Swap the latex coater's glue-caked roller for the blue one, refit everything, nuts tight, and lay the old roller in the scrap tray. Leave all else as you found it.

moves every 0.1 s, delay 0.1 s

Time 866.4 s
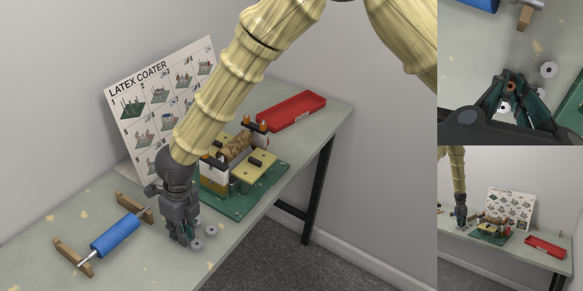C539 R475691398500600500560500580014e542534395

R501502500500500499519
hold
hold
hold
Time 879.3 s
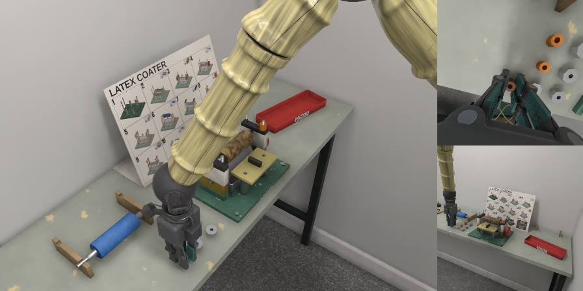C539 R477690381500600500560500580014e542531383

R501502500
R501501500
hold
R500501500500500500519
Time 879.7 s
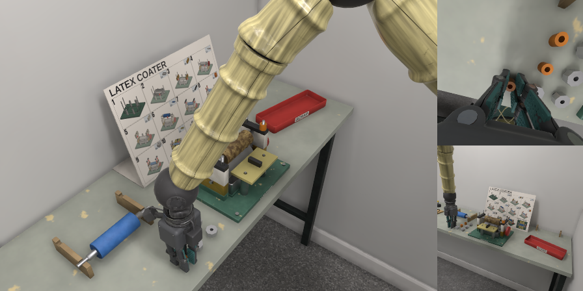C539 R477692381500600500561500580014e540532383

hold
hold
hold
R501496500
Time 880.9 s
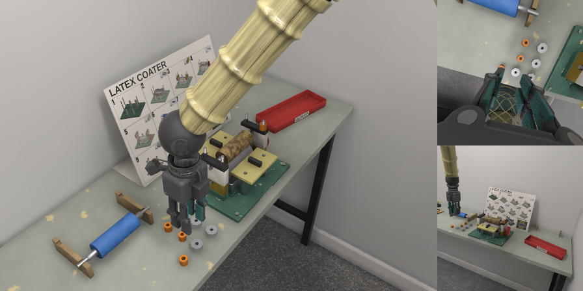C539 R482661389499600500560500580034e560514387

R520466536
R523472538
R525477541
R526480543
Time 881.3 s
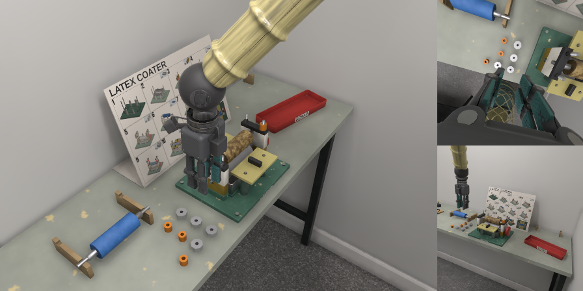C539 R491647405499600500560501580034e576506396

R526484544e531494526
R526487545
R527490546
R527492546
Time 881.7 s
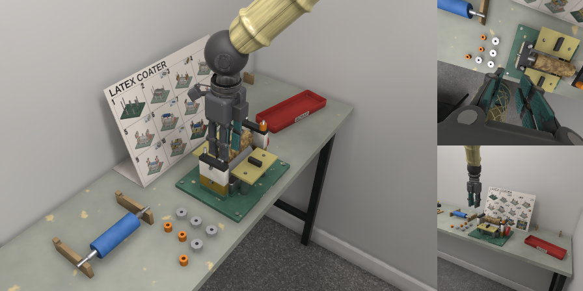C539 R502640424499600500560501580034e590503407

R527494545
R527496545e525503523
R527498546e524505524
R527499547e523505522
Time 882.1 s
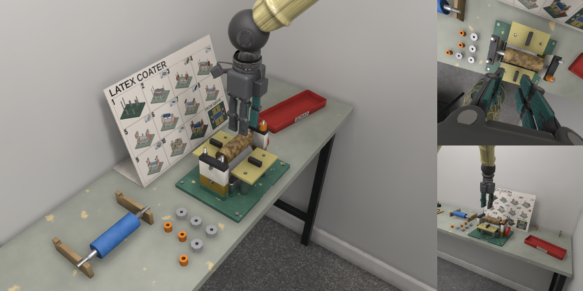C539 R514638444499600500560501580034e602503417

R527500546e522506521
R526504543e519508521
R521512535e510510518
R515522526e500511516
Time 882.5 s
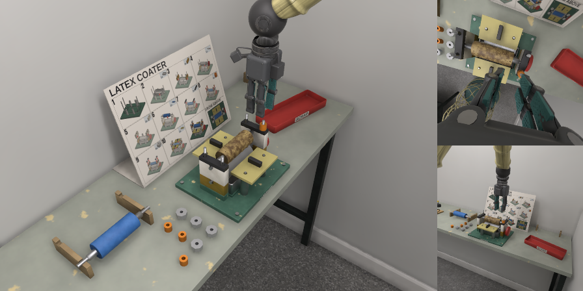C539 R525639463499600499560501580034e613506427

R507534513e488513514
R502540503e479514512
R500535499e480512509
R500523499
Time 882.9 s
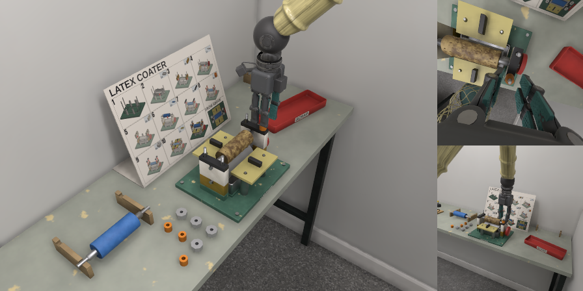C539 R528654468500600500560500580034e609512434

R500511499
hold
R499499499500500500500
hold
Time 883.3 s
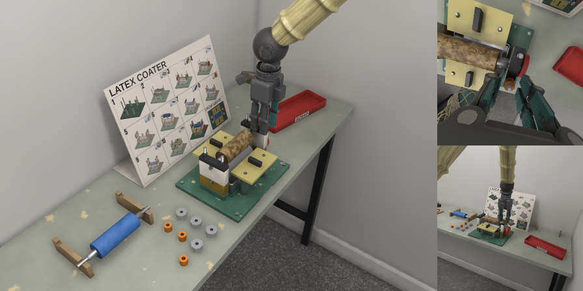C539 R528658468500600500560500580034e606514436

R500500499500500500466
hold
hold
hold
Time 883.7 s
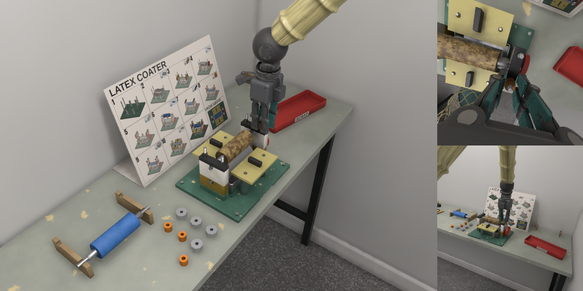C539 R528658468500600500560500580015e606514436

hold
hold
R500498500
R500489500
R500479500
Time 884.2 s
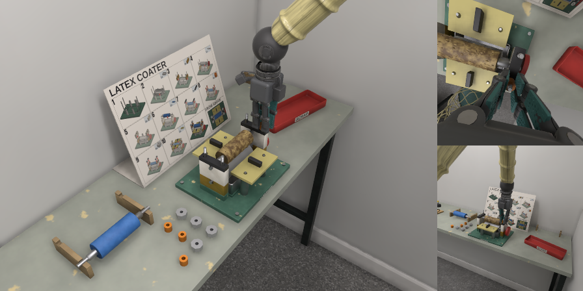C539 R528658468500600500560500580014e606514436

R500471499
R498469497
R491477487
R482487475e491494486
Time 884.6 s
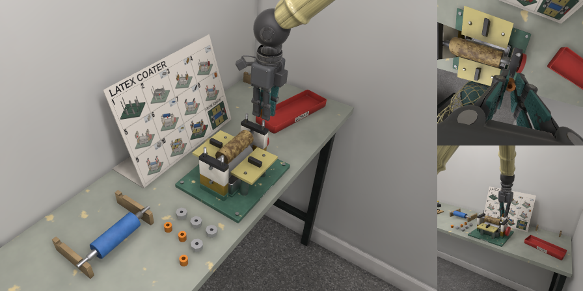C539 R528646467499600500560500580014e611510432

R473495465e480495483
R468498459e474496481
R466500456e471497480
R466501456e472499480
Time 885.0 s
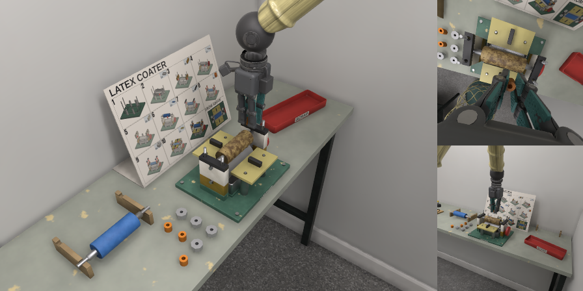C539 R518644454500600500560500580014e603507424

R467502456e472500480
R467503456e471501480
R466504456e470502479
R466506456e469505478
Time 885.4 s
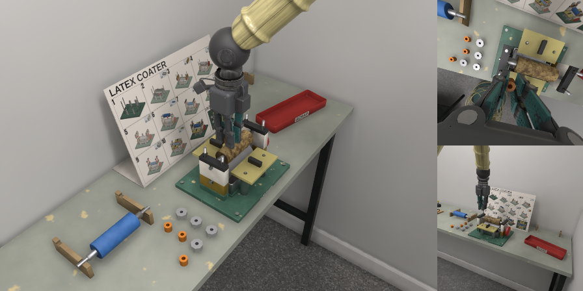C539 R503645435500600500560500580014e590507414

R467509457e469506478
R468511458e469508478
R468514458e468510479
R468518458e467513479
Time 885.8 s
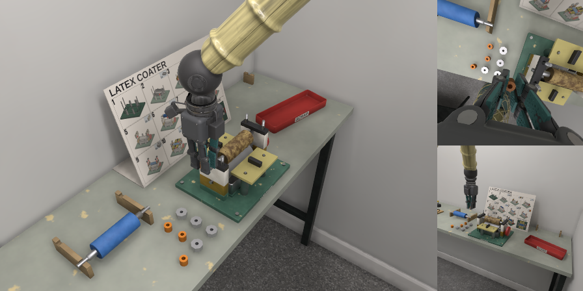C539 R487649414501600500560499580014e576509404

R470522460e466516479
R472527464e466518480
R475533467e465521483
R478540472e465525485
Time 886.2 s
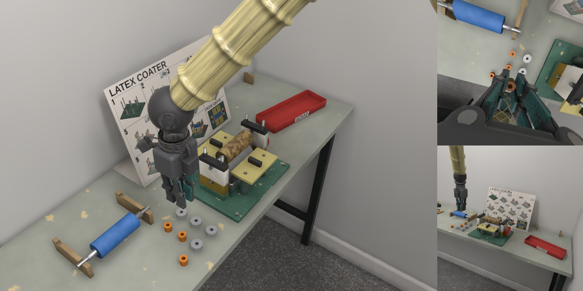C539 R474660397501600500560500580014e561516394

R483546478e466528488
R488549485e468530493
R493549492e472529497
R498545497e476527499
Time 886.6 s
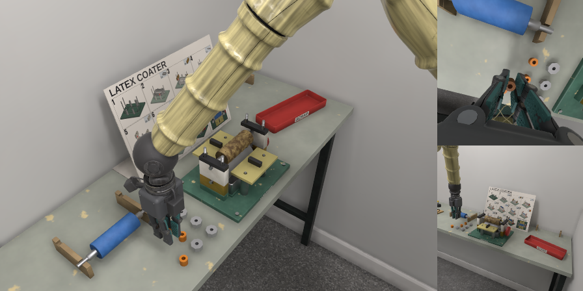C539 R468677389501600500560500580014e546528389

R500532500e484519500
R501519501e491511500
R501508501e496505500
Re499501500
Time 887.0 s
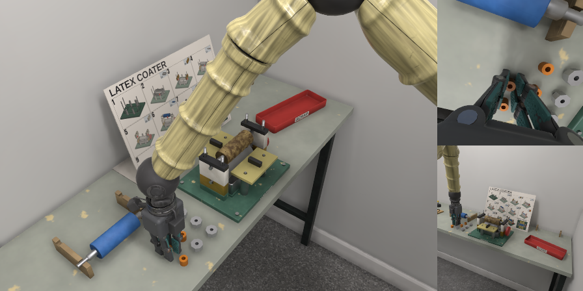C539 R467692388500600500561500580014e538537389

hold
hold
R500502501500500500519
hold
hold
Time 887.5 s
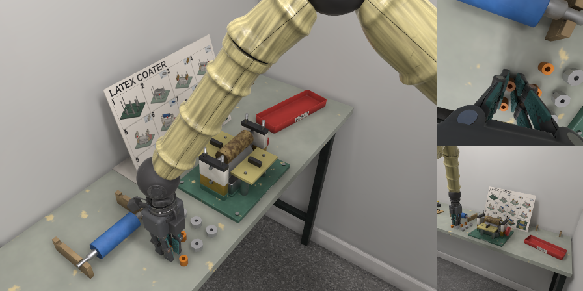C539 R467692388500600500561500580018e538537389

hold
R501489500
R501473500
R501457502
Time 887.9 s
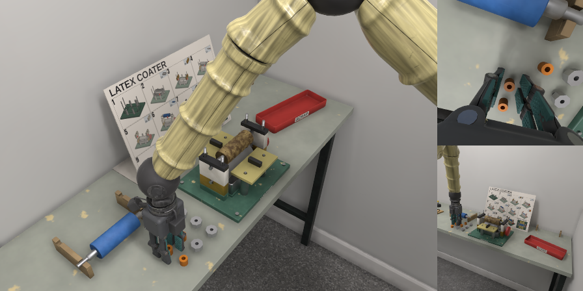C539 R467691388500600500561500580034e539536389

R502449503
R503447505e529471504
R505448509e531473506
R508450514e532474508
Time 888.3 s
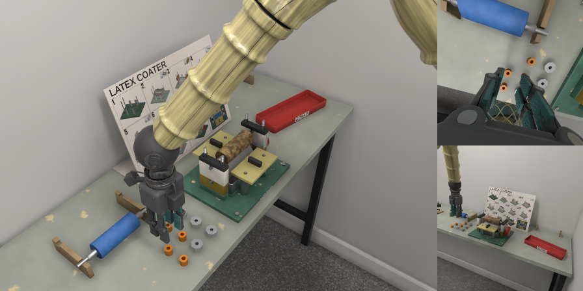C539 R468670390499600500561501580034e550524389

R512452519e532476510
R515455525e533478514
R517460530e533481517
R520467535e532485519
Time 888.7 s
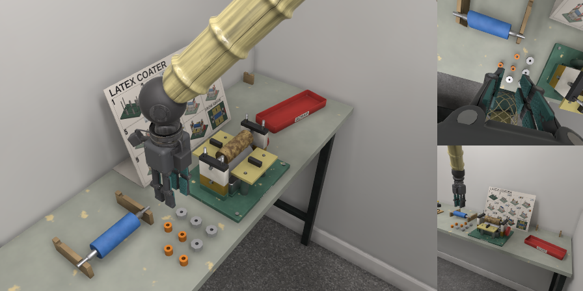C539 R473649398499600500560501580034e564513393

R523474539e531488521
R525482543e529492523
R526489545e527495524
R525495543e522498523
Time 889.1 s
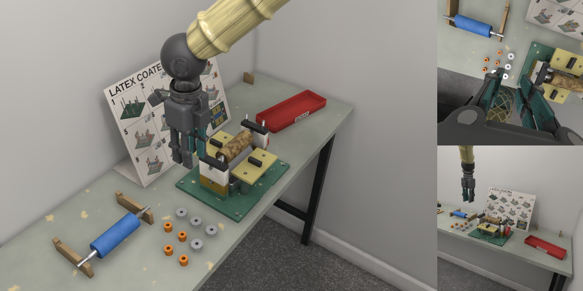C539 R482638414499600499560501580034e578507403

R522500538e518500520
R517513530e507505517
R512531520e493511515
R506544511e483515512
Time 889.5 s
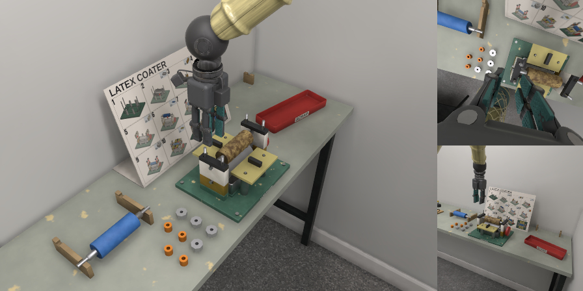C539 R492638431499600499560501580034e586508412

R502548506e477518509
R501541502e478516506
R501529499e484512503
R501516499e490507501
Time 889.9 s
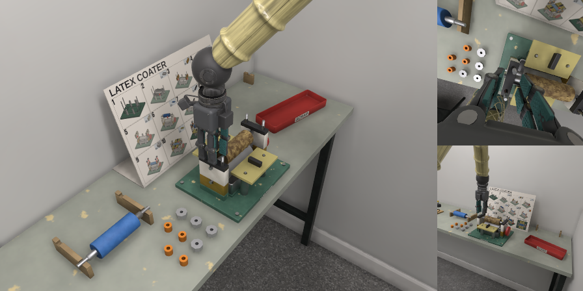C539 R494656435500600499560500580034e578515417

R500506499e496503500
Re499500500
hold
R500500499
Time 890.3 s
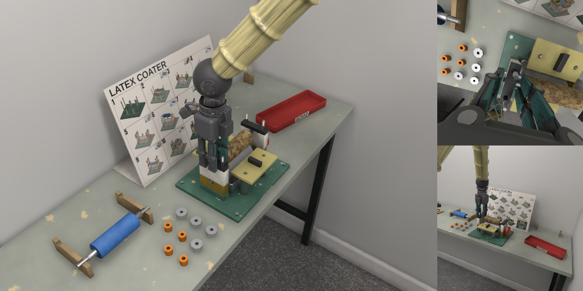C539 R494662434500600500560500580034e575517418

hold
R500500499500500500466
R500499500
hold
hold
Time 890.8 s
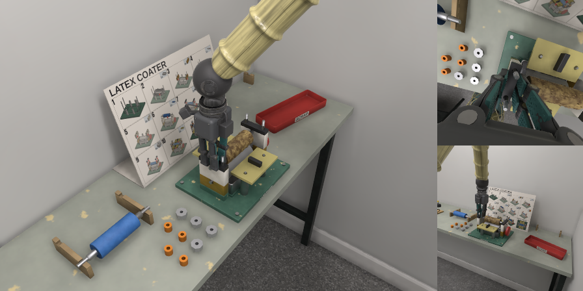C539 R494662434500600500560500580019e575517417

R500498500
R500489500
R500479500
R500472499
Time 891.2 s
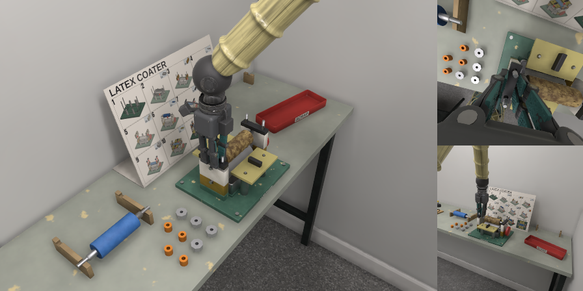C539 R494659435500600500560500580019e576516417

R500469498
R497467495e515488493
R493467488e512488490
R486477473e499492482
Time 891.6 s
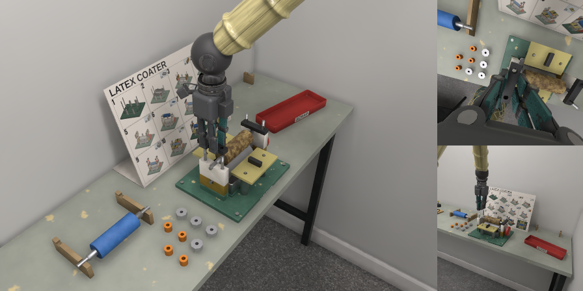C539 R493645433500600500560501580019e583510415

R478489459e485496476
R473497452e478499473
R472500450e477501472
R473502450e477504472
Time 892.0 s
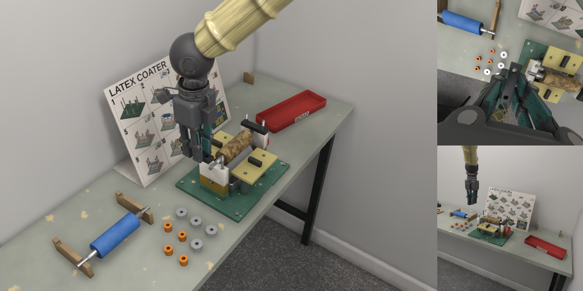C539 R485641418500600500560500580019e578508405

R473503451e477505473
R473510451e474508474
R474519453e471512475
R477530459e468517478
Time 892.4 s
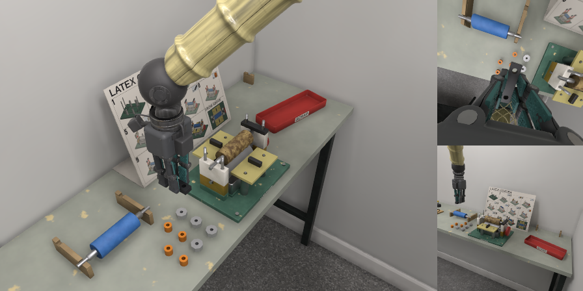C539 R472644394501600500560500580019e567510392

R482539466e467521482
R486547474e467524487
R489551481e468527490
R493554487500500501500e469529493
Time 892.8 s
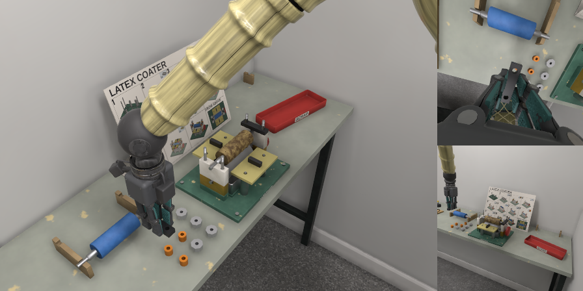C539 R464662380501600500560500580019e553519383

R496555492e470530496
R498553496e473530498
R499548499e476529499
R500535500e483521500
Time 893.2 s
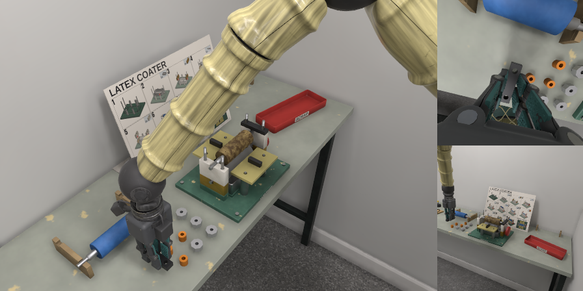C539 R463685377501600500561500580019e540532381

R501520501
R501508501
hold
hold
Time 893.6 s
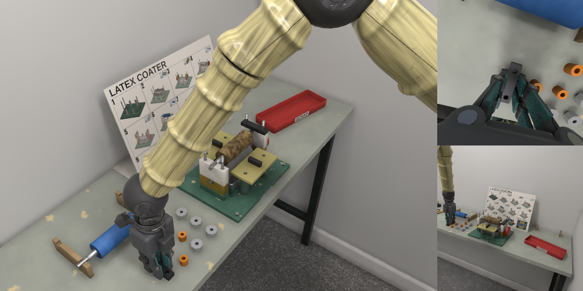C539 R463692377500600500561500580019e535538381

R500502501500500500515
hold
hold
hold
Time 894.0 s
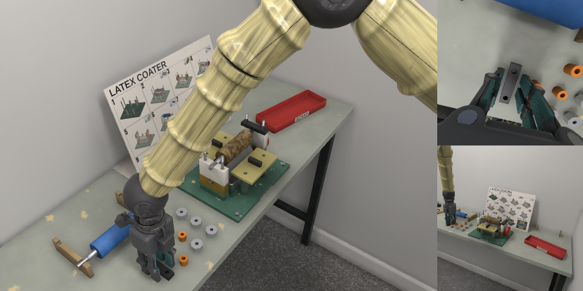C539 R463692377500600500561500580034e535538382

R500491500
R501474500
R503457503
R505449507
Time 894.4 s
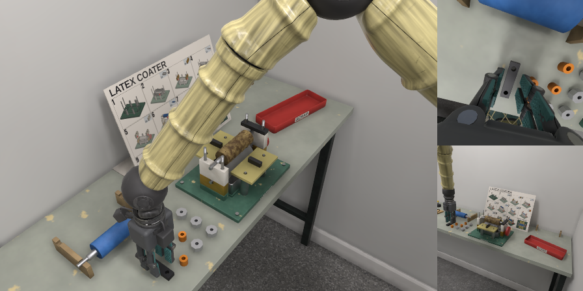C539 R463688377500600500561500580034e537535381

R507449512
R510451517
R514454523e533473516
R518458528e534476519
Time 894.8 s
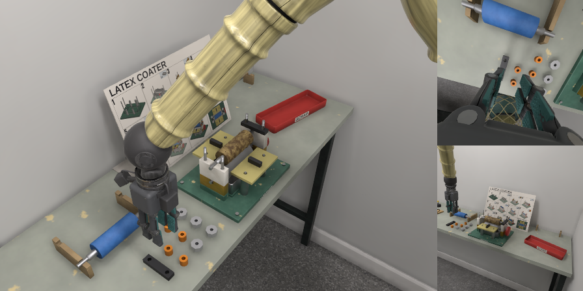C539 R466666382500600500560500580034e550522384

R522463533e534479520
R523468536e533481521
R525473539e533484523
R526477542e532487524
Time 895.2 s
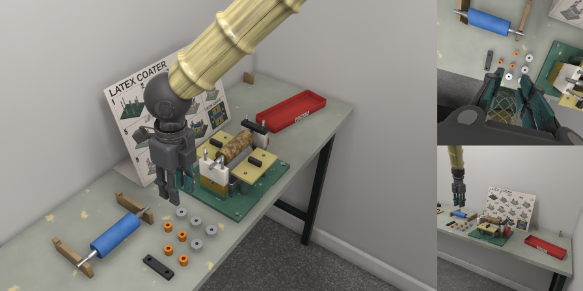C539 R475650396499600500560501580034e565512392

R527481543e531490524
R528484544e530491523
R528487544e529493523
R528489544e528495523
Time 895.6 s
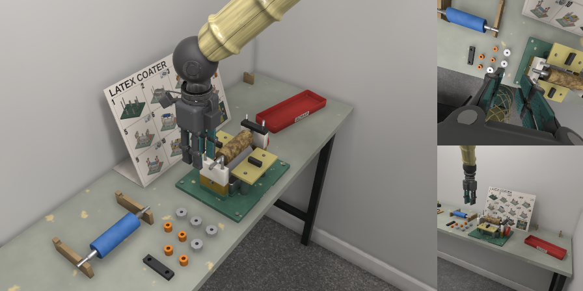C539 R488640417499600499560501580034e579507403

R528492544e527497522
R528494545e527499522
R529495545e526500522
R529496545e526501522
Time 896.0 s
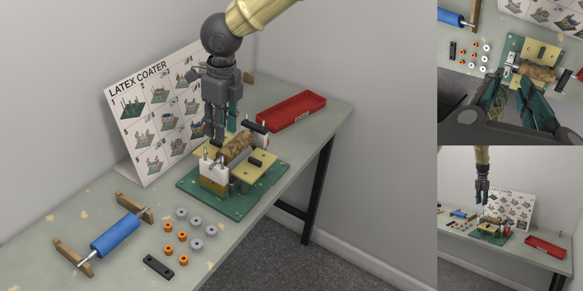C539 R498637434499600499560501580034e592506414

R529497545e525503522
R529499545e524504521
R528501545e522505521
R528505545e520507521
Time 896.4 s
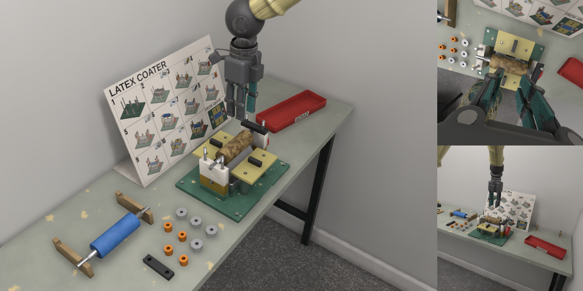C539 R513636456499600499560501580034e604507424

R524515539e513511521
R518529529e501514519
R511541517e489516517
R504547506e480517514
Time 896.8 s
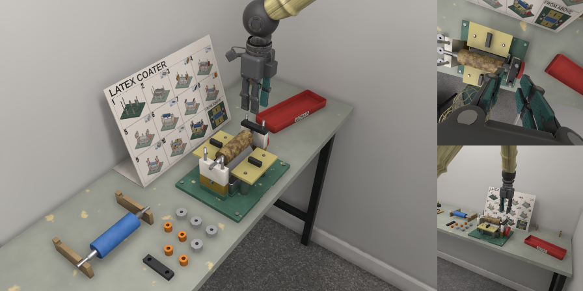C539 R522645472499600499560501580034e610512434

R501542500e479515510
R500530499e484511507
R500516499e491506504
Re496502501
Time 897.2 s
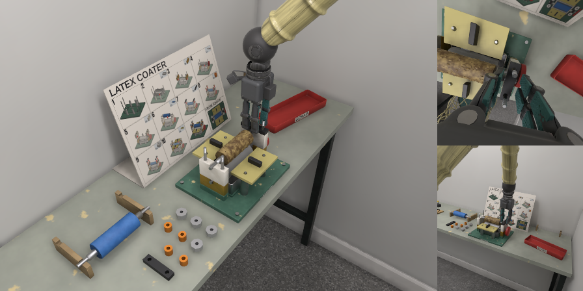C539 R523660472500600499560500580034e602518439

R499500498
hold
hold
hold
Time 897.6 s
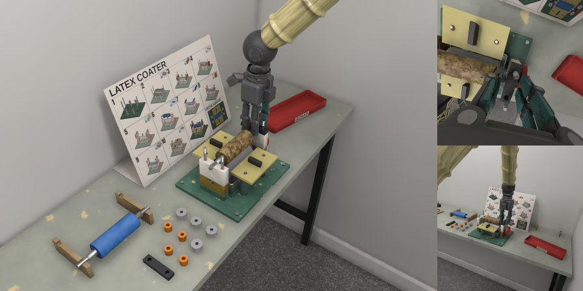C539 R523662472500600500561500580034e601519439

R500500500500500500466
hold
hold
R500499500
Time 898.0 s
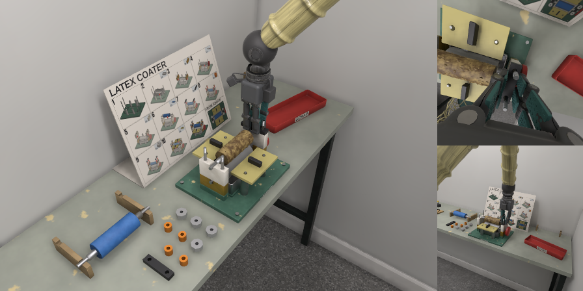C539 R523662472500600500560500580019e601519439

R500497500
R500489500
R500480499
R500473499
